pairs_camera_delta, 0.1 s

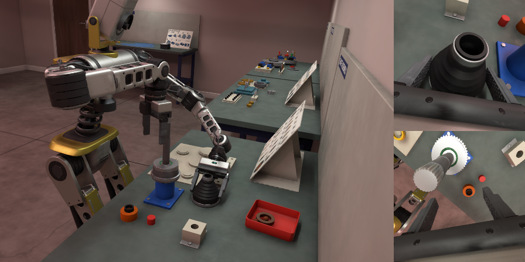R -134 15 1008, -8 94 35, 64 31 -71, 80. L 34 215 1132, -31 79 -53, -94 -18 29, 94. Base. Camera 632, 7 -93 -35

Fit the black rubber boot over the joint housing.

R: position x=-21 y=+45 z=-8 rotation rx=-0.5 ry=+5.8 rz=+2.2 | L: position x=+0 y=+0 z=+0 rotation rx=+0.1 ry=-0.1 rz=+0.0 grip=-10 | base forward=+0 left=+0 turn_left=+0.0
